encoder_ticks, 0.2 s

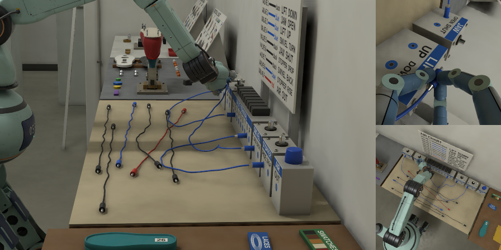R joints -6 56 82 -76 -54 46, 659 267 909, 42 84 -36, 30 25 92, 6, tips 0 -13 147, 6 3 143, -10 9 146. Torso joints 280. Base. Camera 401 -1763 1344, 7 96 -28, 100 -6 2
1985,2682,2976,1182,1432,2566,6,0,-13,147,6,3,143,-10,9,146,280,0,0,2048

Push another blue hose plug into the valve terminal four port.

1985,2690,2968,1181,1432,2567,0,0,-9,144,6,3,143,-6,3,142,280,0,0,2048
